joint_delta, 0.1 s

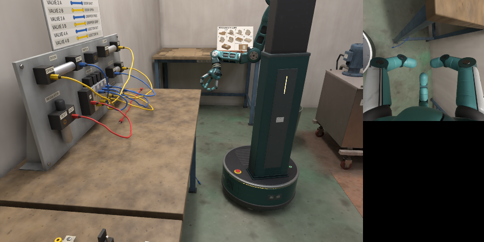R joints -57 8 85 34 -108 6, 175 383 776, -17 59 -79, 72 62 31, 32, tips 0 -25 136, 21 12 137, -21 12 137. Torso joints 702. Base. Camera -1447 740 1290, 90 -11 -42, -12 -99 -2

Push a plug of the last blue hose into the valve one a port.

R500498512502493505501t500501500i500501500m500501500 T476
